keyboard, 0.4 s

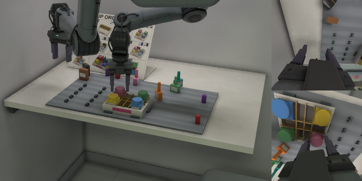R -47 693 1606, 0 100 0, -100 0 -5, 53. L -313 624 1773, 0 100 0, 87 0 -49, 66. Base. Camera 767, 1 40 92, 100 -3 0

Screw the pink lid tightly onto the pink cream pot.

R> d1 q46
